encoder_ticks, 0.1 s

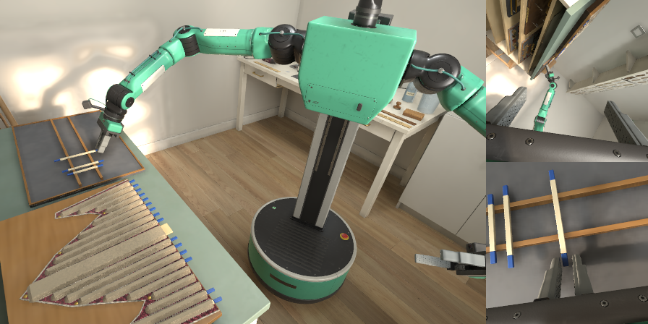R joints 45 82 -67 79 72 -41 32, 563 -733 28, 45 -22 -87, -43 -90 0, 16. L joints 24 65 -40 88 -21 60 -158, 566 335 127, 26 -96 -8, 57 8 82, 110. Torso joints 654. Base. Camera 1128 102 628, -75 -33 -57, -46 89 8
2563,2986,1284,2951,2867,1585,2407,16,2323,2789,1596,3053,1811,2735,252,110,654,0,0,2048

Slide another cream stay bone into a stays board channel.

2562,2987,1284,2953,2867,1585,2409,0,2323,2789,1596,3053,1811,2735,252,110,654,0,0,2048
